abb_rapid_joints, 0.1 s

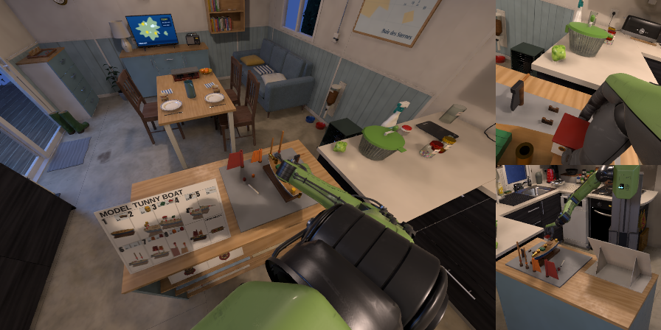R joints -12 47 103 -93 125, 372 -535 152, 29 -20 -93, -33 -94 10, 21, tips 15 21 124, 15 69 125, 7 45 63, -10 42 56. Torso joints 941. Base. Head -37 49. Camera 114 -46 794, 53 -39 -75, -60 -80 0
MoveAbsJ [-11.7,47.4,103.0,-92.8,124.6], vmax, fine, tool0;
g_MoveTo 21.2;
Set_thumb [15.2,20.6,124.4];
Set_index [14.7,69.0,125.1];
Set_middle [6.8,44.6,63.2];
Set_ring [-10.0,42.3,55.6];
Set_torso [941.3];
Set_base [0.0,0.0,0.0];
Set_head [-36.8,48.8];

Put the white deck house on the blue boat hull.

MoveAbsJ [-11.0,45.5,103.1,-91.4,121.3], vmax, fine, tool0;
g_MoveTo 5.6;
Set_thumb [15.3,29.5,122.6];
Set_index [15.9,59.9,123.3];
Set_ring [-9.9,42.4,55.5];
Set_head [-36.7,48.9];
